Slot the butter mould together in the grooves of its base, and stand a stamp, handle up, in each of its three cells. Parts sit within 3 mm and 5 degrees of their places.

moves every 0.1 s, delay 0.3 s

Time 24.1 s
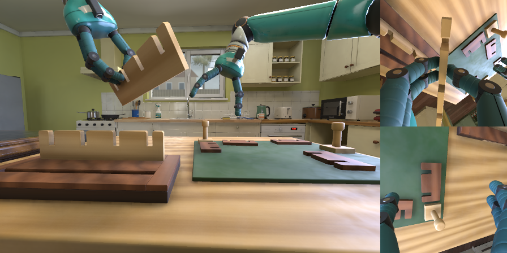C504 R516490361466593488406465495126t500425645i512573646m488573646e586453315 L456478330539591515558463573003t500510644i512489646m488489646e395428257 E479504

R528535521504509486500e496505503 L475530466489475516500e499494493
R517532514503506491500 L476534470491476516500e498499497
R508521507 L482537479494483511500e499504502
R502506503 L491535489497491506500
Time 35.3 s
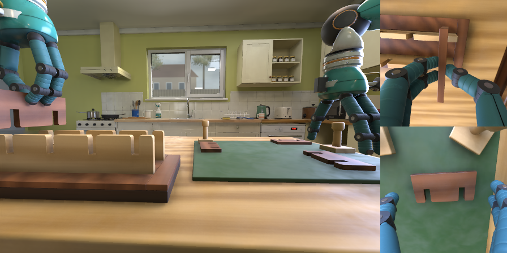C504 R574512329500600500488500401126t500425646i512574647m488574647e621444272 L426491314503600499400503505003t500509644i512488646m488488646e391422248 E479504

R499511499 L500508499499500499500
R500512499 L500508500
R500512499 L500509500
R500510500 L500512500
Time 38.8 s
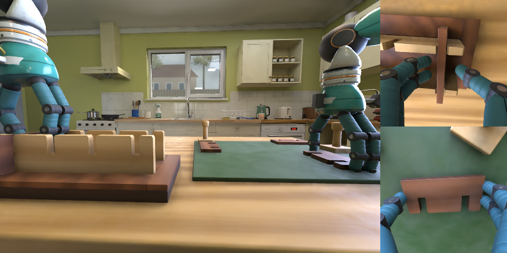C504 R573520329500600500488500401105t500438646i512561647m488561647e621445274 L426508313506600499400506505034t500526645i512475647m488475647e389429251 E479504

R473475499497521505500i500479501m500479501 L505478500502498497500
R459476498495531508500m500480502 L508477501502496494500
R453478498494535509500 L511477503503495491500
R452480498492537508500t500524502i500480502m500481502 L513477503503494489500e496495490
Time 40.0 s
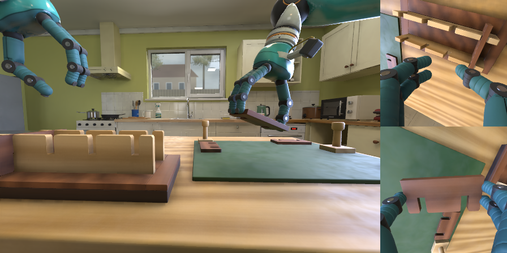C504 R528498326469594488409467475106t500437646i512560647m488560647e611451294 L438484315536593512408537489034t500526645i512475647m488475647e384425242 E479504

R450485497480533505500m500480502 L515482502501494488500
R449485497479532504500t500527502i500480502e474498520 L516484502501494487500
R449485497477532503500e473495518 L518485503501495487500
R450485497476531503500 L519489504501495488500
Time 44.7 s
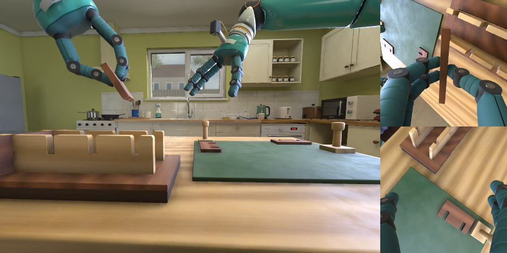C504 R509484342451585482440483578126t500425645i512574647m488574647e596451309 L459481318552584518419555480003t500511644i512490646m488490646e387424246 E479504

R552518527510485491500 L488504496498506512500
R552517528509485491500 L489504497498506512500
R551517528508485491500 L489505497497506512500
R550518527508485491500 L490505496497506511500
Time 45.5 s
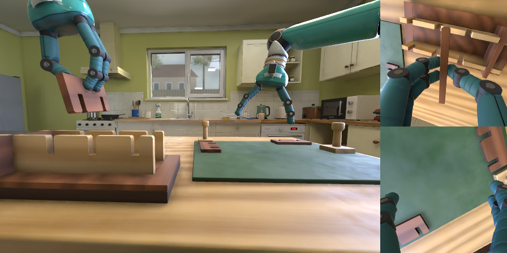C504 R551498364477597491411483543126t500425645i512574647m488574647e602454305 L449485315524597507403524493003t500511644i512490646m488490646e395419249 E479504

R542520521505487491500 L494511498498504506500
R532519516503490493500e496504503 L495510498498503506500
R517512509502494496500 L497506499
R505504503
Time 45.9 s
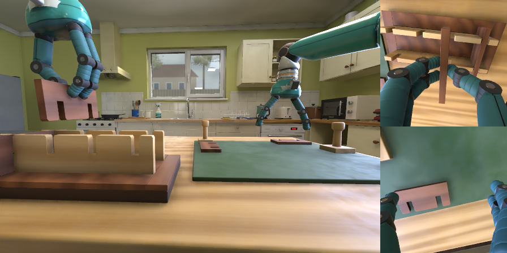C504 R576507377493600497402494518126t500425645i512574647m488574647e600457307 L444489313509600501400509501003t500511644i512490646m488490646e396420251 E480504

L499500499500500500500
Lt500471482m500526485
L500500500
R500503499 L501502501500501500500
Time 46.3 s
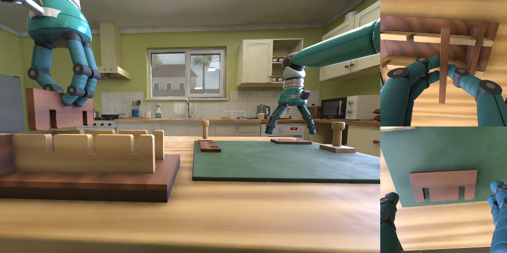C504 R585512381500600500400500508126t500425645i512574647m488574647e599458308 L442492312504600499400504504003t500511644i512490646m488490646e397420252 E479504

R499507497 L502505500500502499500
R499510497 L502506500
R499511499500500501500 L500506500
R500511500 L500507500
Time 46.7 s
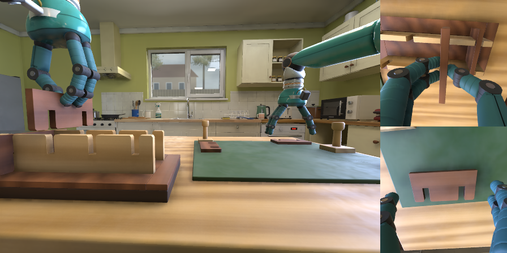C504 R585513381500600500400500508126t500425645i512574647m488574647e600458308 L442492312504600499400504504003t500511644i512490646m488491646e397421253 E479504

R500510500 L500508501
R500508500 L500512501
R500507500 L500516500
R500505500 L500517500
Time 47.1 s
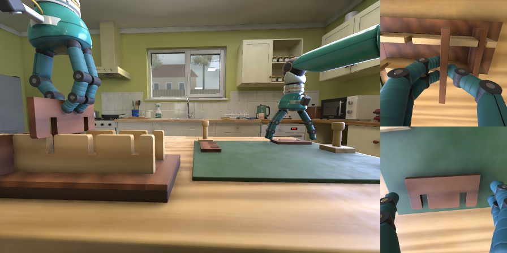C504 R585517381499600500400499508126t500425645i512574647m488574647e601459307 L443495312505600499400505506003t500511644i512490646m488491646e397422253 E479504

R500504500 L501517500
L501517499
R500502500 L500516499
L500511500
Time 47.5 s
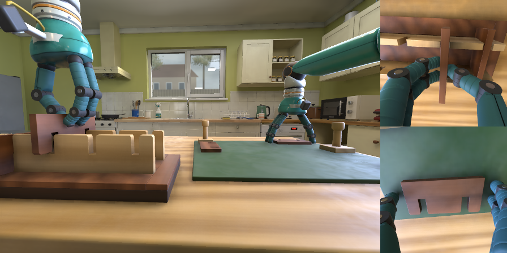C504 R585520381499600500400499508126t500425645i512574647m488574647e601460307 L443501312505600499400505506003t500511644i512490646m488491646e396424255 E479504

L500507501
hold
hold
Rt500505500i500496500m500496500 Lt500478488i500520490m500520490
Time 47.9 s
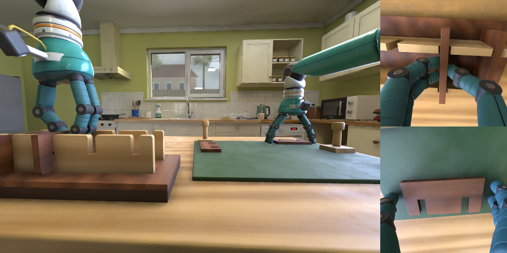C504 R585521381499600500400499508126t500424645i512574647m488574647e601460307 L443507312505600499400505506003t500511644i512490646m488491646e396426257 E479504

Rt500513500i500488500m500488500 Lt500492496i500507497m500507497
Lt500501500i500499500m500499500
Rt500513501i500489500m500489500 Lt500502500i500498500m500498500
Rt500507502i500496501m500496501 Lt500503500i500497500m500497500
Rt500521504i500485503m500485503 Lt500504500i500496500m500496500
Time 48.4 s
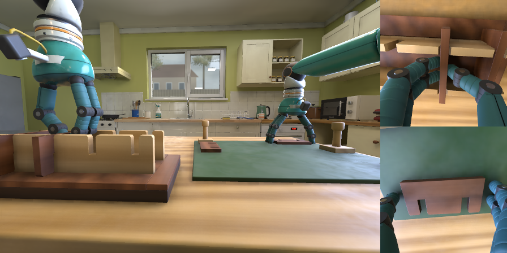C504 R585521381499600500400499508125t500427645i512570647m488570647e601460307 L443508312505600499400505506004t500512645i512490646m488490646e396427257 E479504

Rt500536502i500474502m500474502 Lt500513500i500487500m500487500
Rt500539500i500471501m500471501 Lt500511500
Rt500540498i500470500m500470500
Lt500503500
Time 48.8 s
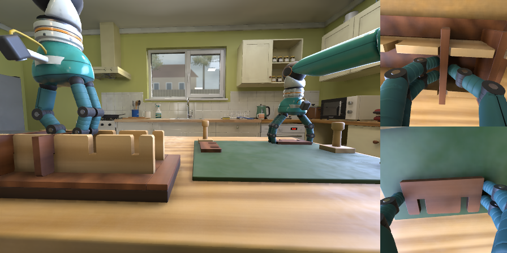C504 R585520381499600500400499508109t500435646i512562647m488561647e601460307 L443508312505600499400505506011t500515645i512487646m488487647e396427257 E479504

hold
hold
Rt500537499i500471500m500471500
Rt500535500i500473501m500473501 L500500500
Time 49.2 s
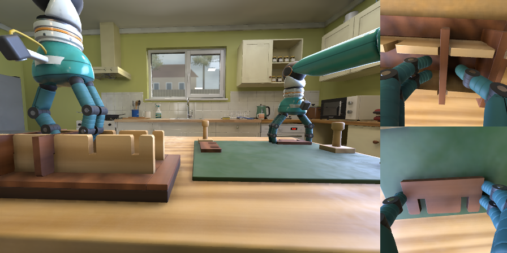C504 R585520381499600500400499508105t500438646i512560647m488560647e601460307 L443508312505600499400505506034t500526645i512475646m488475647e396427257 E479504

Rt500533500i500475501m500475501
R500502500t500530501i500477501m500477501 L500499500
R499493499t500529501i500478501m500478501 L500492501
R495483497499502501500t500528501 L501484501
R479475491498507504500i500478501m500478501 L503477503501498497500
R461474484497512508500t500527501i500479501 L505474505502496494500
R450476480495515510500m500479501 L508474508503494491500
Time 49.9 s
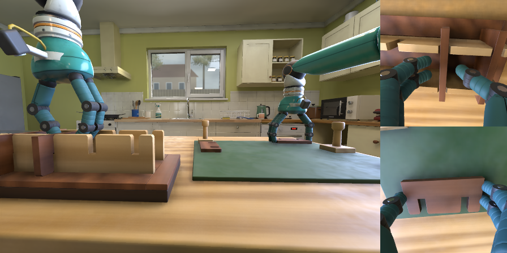C504 R584518380499600500400499508106t500437646i512560647m488560647e601460307 L443506312505600499400505506034t500526645i512475646m488475647e396426256 E479504

R447479479494517510500e499493499 L511475510504493488500
R446480478493518510500e498491499 L511476511504493487500
R446479477492518511500 L511477511503493487500
R447480477491517511500 L511478511503493487500
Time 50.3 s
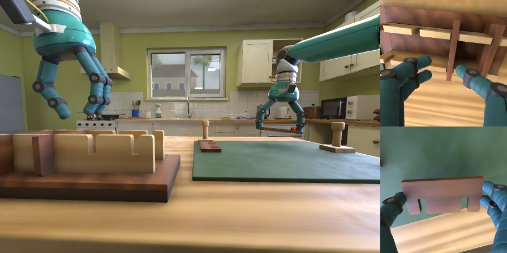C504 R567508373487599496404489527106t500438646i512561647m488561647e602457306 L446495315515599504401515499034t500526645i512475646m488475647e395424254 E480504

R447481478490517510500t500525502i500479502 L511479512503493487500
R445482477490517510500 L511479512502493487500e497500497
R444483476489516510500 L511479512502493487500
R444483476488516510500 L512479512502493486500
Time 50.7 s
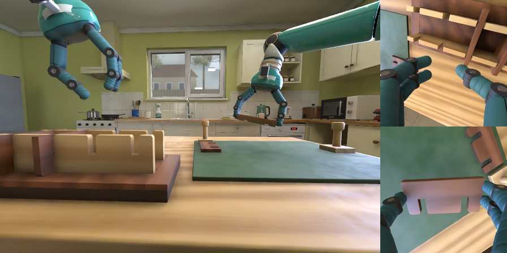C504 R544499363471595490417480552106t500438646i512561647m488561647e600454306 L451485320533594511406534490034t500526645i512475646m488475647e392425251 E479504

R444483476488516509500t500528501e489496507 L513480512501493486500
R444481477487516509500 L514482512501494486500
R445481479486515509500 L516483512501494486500
R444483479486515508500 L517489512501494487500
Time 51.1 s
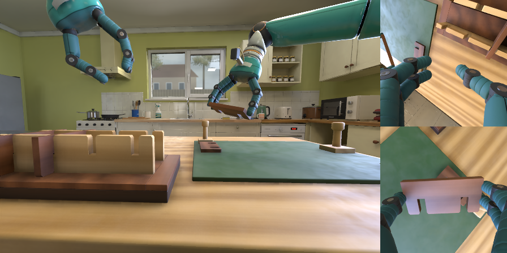C504 R519492353455588484435481574106t500437646i512560647m488560647e597454309 L457475325549585517416552482034t500526645i512475646m488475647e390425251 E479504

R444484479486514508500e480497511 L519494513501495489500
R452486481487512507500 L516502510501497493500
R463489485489509506500 L512507506
R479493491494505504500 L507507503500500499500
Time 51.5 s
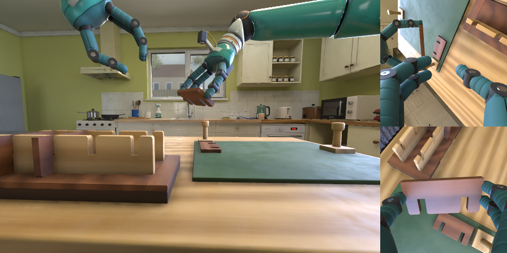C504 R495484343442578479455491589106t500437646i512560647m488560647e590453313 L464469331563574523430567476034t500526645i512475646m488475647e390428252 E479504

hold
L500500500
hold
hold
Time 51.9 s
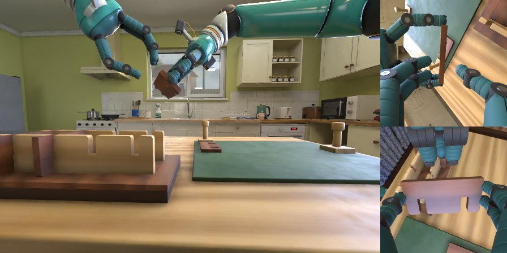C504 R481479338434571476466500594106t500437646i512560647m488560647e584453316 L469471333566571525433570475034t500526645i512475646m488475647e391430255 E479504

hold
L505504501500501499500t500496500i500505500m500505500
R500500500 L510509503501501499500
L514514504m500505500
L515516504t500496501i500505500m500505500
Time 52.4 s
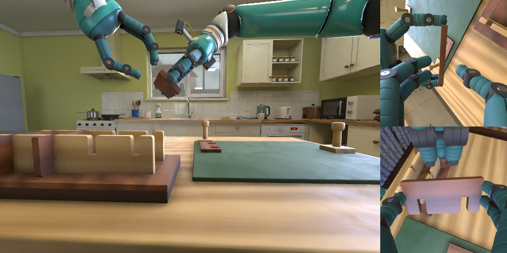C504 R481480338434571476466499594106t500437646i512560647m488560647e584453316 L469471333566571525434570475034t500526645i512475646m488475647e391430255 E479504

L513514504500500499500t500496501i500505500m500505500
L508509503t500496500i500505500m500505500
L504505501t500495500i500505500m500505500
L501502500t500494500i500505500m500505500
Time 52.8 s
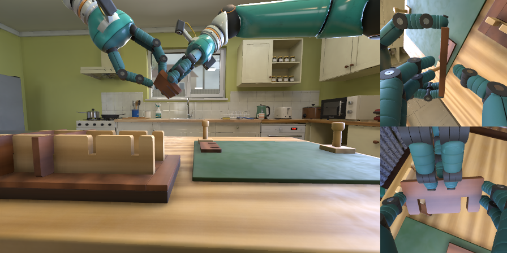C504 R481480338434571476466499594106t500437646i512560647m488560647e584453316 L475477335567570525434571476023t500521645i512481647m488481647e393432258 E479504

Li500505500m500505500
Lt500495500i500505500m500501500
Lt500495500i500500499
Lt500494500i500499500
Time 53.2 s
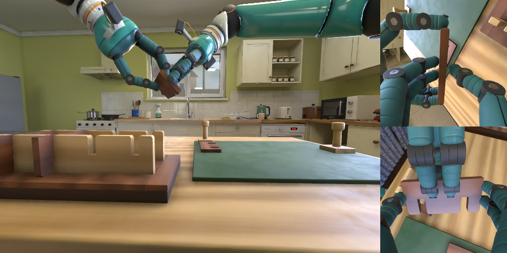C504 R481480338434571476466499594106t500437646i512560647m488560647e584453316 L476479336567570525434572476012t500515646i512486647m488486647e394433260 E479504

Lt500494497i500506498m500507498
Lt500483491i500518493m500517493
Lt500474482i500527487m500526487
Lt500471481i500527486m500527486
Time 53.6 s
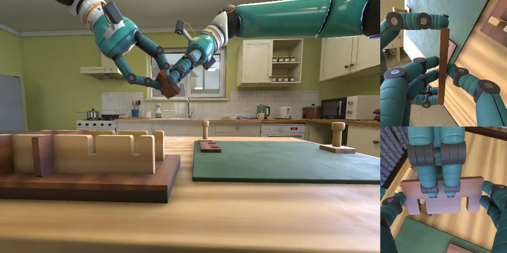C504 R481480338434571476466499594106t500437646i512560647m488560647e584453316 L476479336567570525434572476007t500511646i512486647m488486647e394433260 E479504

Rt500521502i500484502m500484502 Lt500471481
R500501500t500507501i500495501m500495501
R499501499t500499500i500501500m500501500 L499500499
R499501498t500498500i500502500m500502500
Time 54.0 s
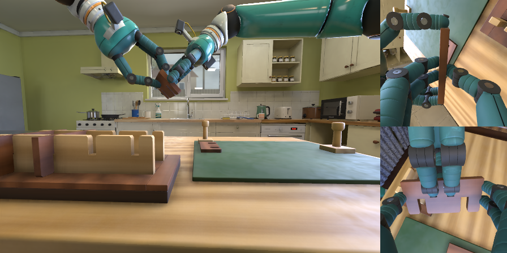C504 R481480338434571476466499594106t500437646i512560647m488560647e584453316 L476479336567570525434572476003t500509645i512489646m488489646e394433260 E479504

R501499499499501499500t500497500i500503500m500503500 L499500499
R512492504497504497500t500496500i500504500m500504500 L499500499
R523487509495508493500t500491500i500510500m500510500 L498501498500501502500
R524496511490517487500 L495502492500503508500
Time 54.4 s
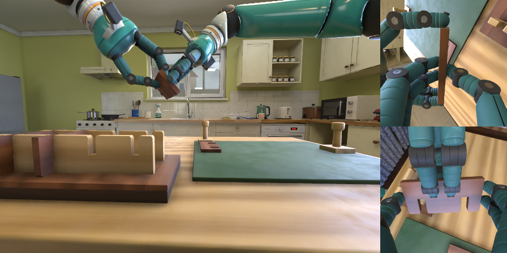C504 R481480337434571476466500594111t500434646i512563647m488562647e584453317 L476479335567570525434572476003t500509645i512489646m488489646e394433260 E479504

R520511510485525481500 L490504485499506515500
R516520509484529479500t500499500 L486506480498508521500
R514522509485531479500e494491500 L484508477498510524500
R514523509487532480500t500501500e494491500 L484508476497511524500
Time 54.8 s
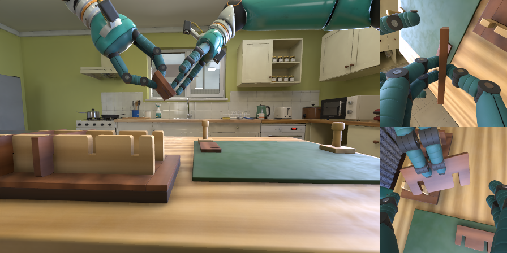C504 R489478341440578480485514598126t500426646i512573647m488573647e586450315 L474480333562575523428566478003t500509644i512489646m488489646e394431259 E479504

R514523509489533480500e493493501 L483508476496512524500
R513524509491534481500e492492501 L483509476495512524500
R513525509493535481500 L484512477494512523500
R513524508494536482500 L487516481494510519500
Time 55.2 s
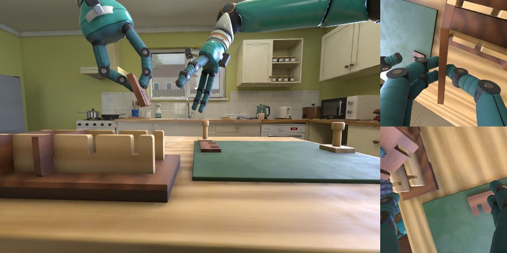C504 R496488345458589485537532587126t500426646i512573647m488573647e584446315 L466483323536592512408538489003t500509644i512489646m488489646e399423257 E479504

R513524508496536483500 L490518485496507514500
R513525508498537484500 L495513491497504507500
R513525508500536484500 L499505497
R512526508502532486500
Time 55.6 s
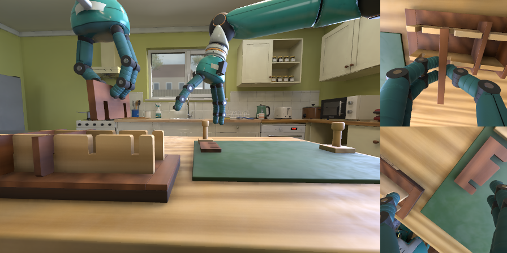C504 R502498349478597492582523552126t500426646i512573647m488573647e580444316 L459489314508600501400508503003t500509644i512489646m488489646e406418257 E479504

R509526507502526490500e490501504
R506517504502515494500e494500502
R502505501501505498500e498498500
hold
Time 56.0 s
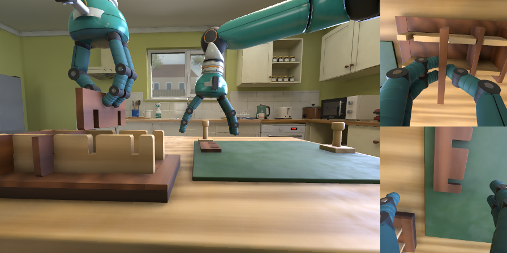C504 R508510353497600499600503506126t500426646i512573647m488573647e576444317 L458492312504600499400504505003t500509644i512489646m488489646e408418258 E479504

hold
R499501500500500499500t500504500i500497500m500496500 L500503499
R498502501t500512500i500489500m500488500 L500505498500499499500
R498503501500500499500t500512500i500489500 L499506498
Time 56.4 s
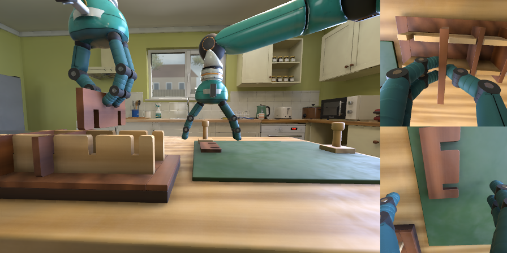C504 R509512353500600500600500497126t500426646i512573647m488573647e574444318 L458492312504600499400504505003t500509644i512489646m488489646e408418258 E479504

R500504500t500510499i500490499m500490499 L499506499
R500505500t500507499i500490499m500490499 L500507500
R500507500t500505500i500490500m500489500 L500509500
R499508500t500505500i500488500m500488500 L500512500
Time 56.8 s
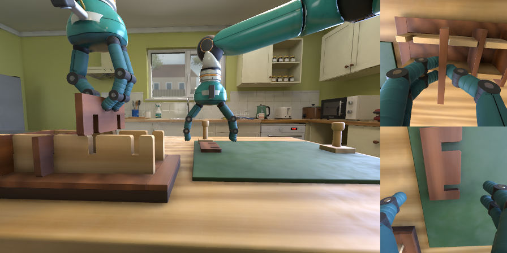C504 R509513354501600500600499497107t500438646i512562647m488562647e573444318 L458494311505600499400505504003t500509644i512489646m488489646e407418258 E479504

R499509500t500506500i500495500m500495500 L500515500
R499508500t500507500i500496500m500495500 L500517500
R500508500t500504500i500499500m500499500 L501517500e501503503
R501507500t500505501i500492500m500491500 L501517500e502502503
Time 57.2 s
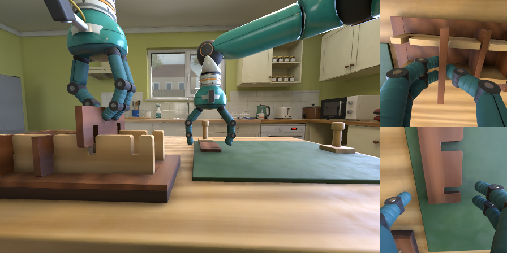C504 R509516354501600500600499497088t500444645i512550647m488549647e573445319 L458498311505600499400505504003t500509644i512489646m488489646e406420259 E479504

R501506500t500501500i500497500m500499500 L500516499
R500504500t500502500i500499500m500499500 L500512500t500472483i500527486
R500504500t500514499i500491499m500492499 L500507500
Rt500502500i500501500m500502500 L500503500
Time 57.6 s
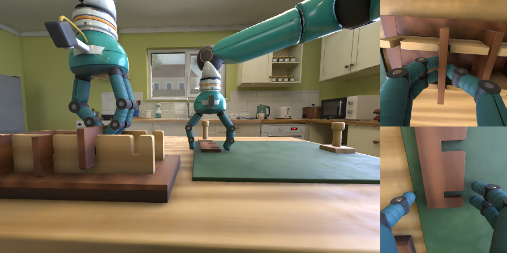C504 R509520354501600500600499497077t500450646i512545647m488544647e573446319 L459506311505600499400505504003t500509644i512489646m488489646e407421261 E479504

Rm500503500 L500502499
Rt500495500i500504501m500506501
hold
Rt500503500i500496501m500496501 Lt500478488i500521490m500521490
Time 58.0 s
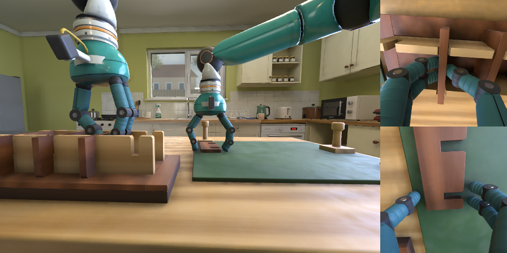C504 R509520354502600500600498497069t500456646i512543646m488542646e573447319 L459508312505600500400505504003t500509644i512489646m488489646e407423262 E479504

Rt500512500i500488500m500488500 Lt500492496i500507497m500507497
Lt500501500i500499500m500499500
Rt500512500i500488500m500488500 Lt500502500i500498500m500498500
Rt500506499i500497499m500497499 Lt500503500i500497500m500497500
